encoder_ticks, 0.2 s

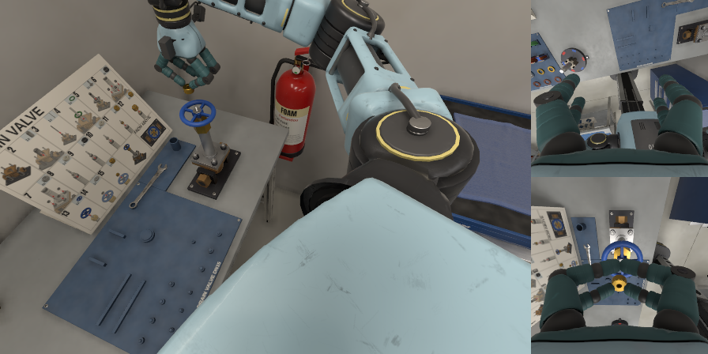R joints 78 57 -63 91 -96 106 13, 507 -324 313, 1 0 -100, -95 -31 -1, 0, tips 19 -6 108, 19 8 108, -19 13 109, -19 -14 110. L joints 153 41 -120 94 -40 102 -39, 395 188 531, -5 -7 -100, 9 -99 7, 104, tips 19 60 131, 19 -60 131, -19 -60 131, -19 60 131. Torso joints 840. Base. Head -52 58. Camera 96 -55 668, 32 -42 -85, -79 -61 0
2940,2699,1327,3086,950,3257,2200,0,19,-6,108,19,8,108,-19,13,109,-19,-14,110,3789,2514,678,3115,1593,3211,1609,104,19,60,131,19,-60,131,-19,-60,131,-19,60,131,840,0,0,2048,1455,2706

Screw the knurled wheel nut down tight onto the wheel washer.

2935,2702,1326,3090,950,3252,2201,0,19,-5,107,19,5,107,-19,11,107,-19,-11,107,3714,2511,675,3182,1653,3049,1748,104,19,60,131,19,-60,131,-19,-60,131,-19,60,131,840,0,0,2048,1455,2706
